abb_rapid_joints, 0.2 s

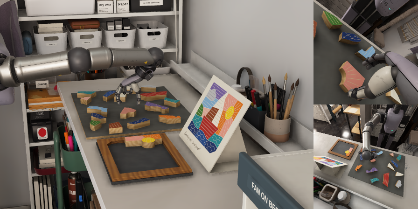R joints 102 15 60 38 -35 -109 -131, 538 -105 64, 0 0 -100, -88 47 0, 59, tips 12 3 105, 20 75 106, 5 75 106, -8 34 55. Torso joints 771. Base. Camera 120 -1895 675, 27 91 -32, 96 -28 0
MoveAbsJ [101.6,14.8,60.2,37.8,-34.5,-108.7,-130.7], vmax, fine, tool0;
g_MoveTo 59.0;
Set_thumb [12.4,3.2,104.7];
Set_index [20.3,74.7,105.6];
Set_middle [5.3,74.9,105.6];
Set_ring [-8.3,33.9,55.5];
Set_torso [770.6];
Set_base [0.0,0.0,0.0];

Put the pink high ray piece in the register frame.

MoveAbsJ [99.7,14.9,59.6,38.3,-35.0,-106.4,-131.7], vmax, fine, tool0;
Set_thumb [12.4,3.1,104.7];
Set_index [20.3,74.9,105.6];
Set_middle [5.2,75.0,105.6];
Set_ring [-8.3,33.9,55.6];
Set_base [-0.1,0.0,0.0];
